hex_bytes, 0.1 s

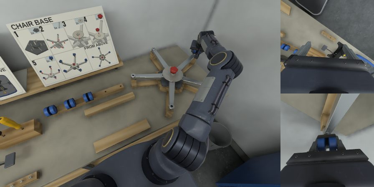R 410 593 783, 20 82 54, -94 0 35, 49. L -493 422 -23, 0 100 0, -59 0 -81, 110. Base. Camera 1506, 0 82 57, 100 0 0

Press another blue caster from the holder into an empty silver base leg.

8138088238028067FA576802806801800800800000800800800
